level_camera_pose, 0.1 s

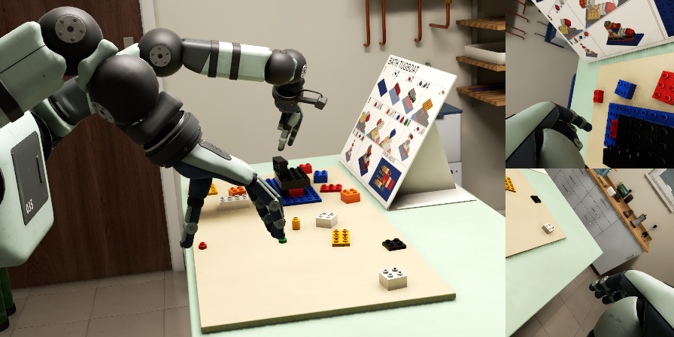R -48 277 736, 0 100 0, 97 0 23, 81, tips 13 -10 103, 18 89 104, 3 89 105, -11 90 102. L 44 365 1499, -32 95 0, -30 -11 -95, 41, tips 12 -2 105, 13 -76 106, 5 -37 63, -8 -34 56. Base. Camera 490, -2 27 96, 100 8 0
R488569434500600500597500523081t500500500i500500500m500500500r500500500 L511591625468595500470489405041t500500500i500500500m500500500r500500500 B500500500

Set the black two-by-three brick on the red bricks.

L511592625467594497486492401042i500499500m499500500r500500499
